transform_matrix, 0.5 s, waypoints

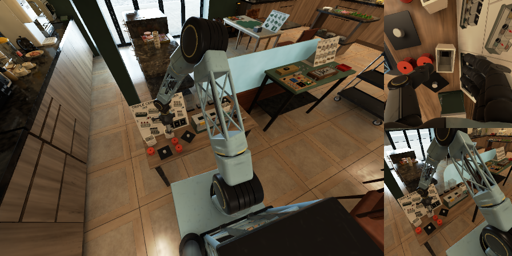R 648 176 121, 3 -1 -100, 100 -5 3, 67, tips 0 -46 176, 30 44 178, 0 44 178, -30 44 178. Base. Camera 11 182 937, 57 -18 -80, -30 -96 0
matrix: 0.055 0.998 0.033 0.648 0.998 -0.054 -0.009 0.176 -0.007 0.033 -0.999 0.121; gripper: 0.067; thumb: 0.000 -0.046 0.176; index: 0.030 0.044 0.178; middle: 0.000 0.044 0.178; ring: -0.030 0.044 0.178
base: 0.000 0.000 0.000

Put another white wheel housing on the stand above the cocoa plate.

matrix: 0.053 0.998 0.035 0.648 0.999 -0.053 -0.006 0.183 -0.004 0.035 -0.999 0.119; gripper: 0.068; thumb: 0.000 -0.047 0.176; index: 0.030 0.045 0.178; middle: 0.000 0.045 0.178; ring: -0.030 0.045 0.178
